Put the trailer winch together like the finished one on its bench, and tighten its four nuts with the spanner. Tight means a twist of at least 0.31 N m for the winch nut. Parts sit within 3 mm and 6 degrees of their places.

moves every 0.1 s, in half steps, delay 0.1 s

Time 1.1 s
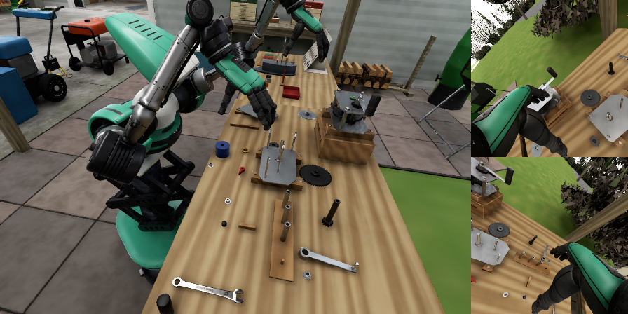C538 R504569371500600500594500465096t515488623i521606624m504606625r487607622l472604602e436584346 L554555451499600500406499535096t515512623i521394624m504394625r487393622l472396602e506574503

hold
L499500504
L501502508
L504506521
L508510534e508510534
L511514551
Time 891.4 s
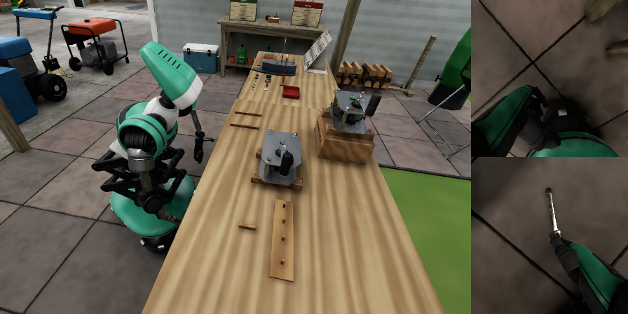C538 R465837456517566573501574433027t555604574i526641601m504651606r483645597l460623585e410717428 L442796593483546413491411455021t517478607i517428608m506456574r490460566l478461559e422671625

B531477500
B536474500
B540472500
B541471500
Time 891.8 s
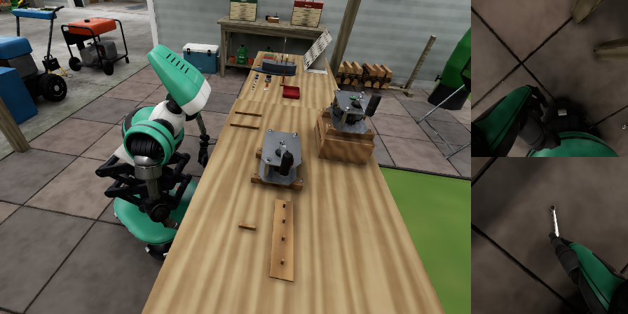C538 R475838445517565574500575434027t555604574i526641601m504651606r483645597l460623585e419717419 L452796582483546413491411454021t517478607i517428608m506456574r490460566l478461559e430671616

B540471500
B536474500
B530478500
B523483500
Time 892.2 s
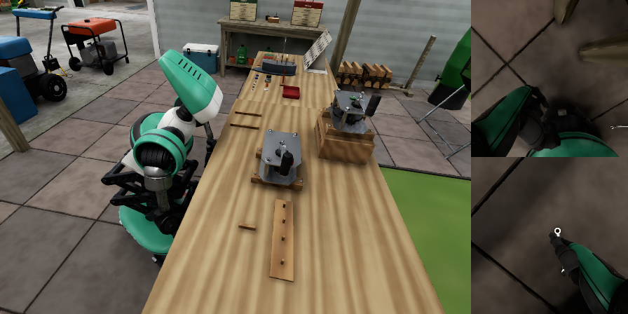C538 R488838431517565574500575434027t555604574i526641601m504651606r483645597l460623585e432717404 L465796567483547413491412454021t517478607i517428608m506456574r490460566l478461559e444671601

B515489500
hold
hold
hold
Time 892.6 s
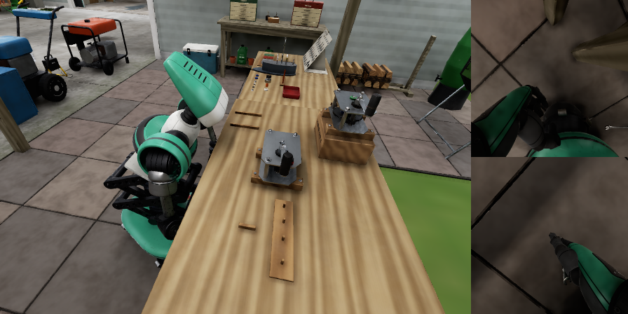C538 R492838427517565574500575434027t555604574i526641601m504651606r483645597l460623585e438717398 L470796563483546413491411454021t517478607i517428608m506456574r490460566l478461559e450671595

hold
hold
hold
hold
R500500500
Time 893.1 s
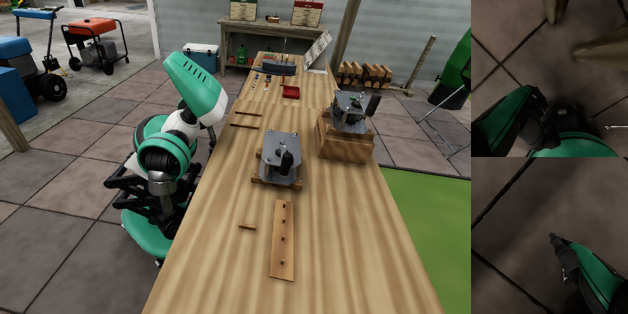C538 R492838427517565574500575434027t555604574i526641600m504651606r483645597l460623585e438717398 L470796563483546413491411454021t517478607i517428608m506456574r490460566l478461559e450671595

R500504500500500498500
R502508500499498496500
R500512500497498495500
R502512500499498496500
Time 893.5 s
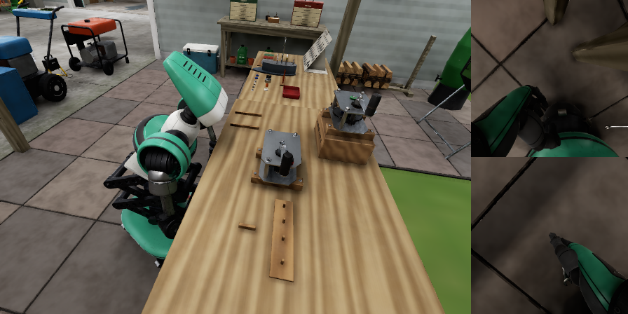C538 R492839427518566573503574433027t555604574i526641600m504651606r483645597l460623585e439717400 L469796563483546413491411454021t517478607i517428608m506456574r490460566l478461559e449671595

R500512500499498496500
R502510498497498495500
R500510500
hold
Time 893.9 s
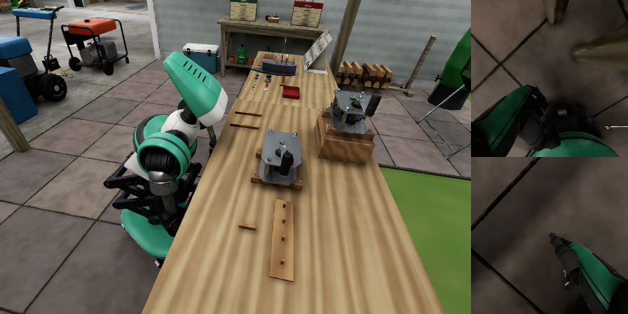C538 R492842427519566573505573432027t555604574i526641600m504651606r483645597l460623585e442718403 L469796563483546413491411454021t517478607i517428608m506456574r490460566l478461559e449671595

R500506498
R500506500
hold
R500504500
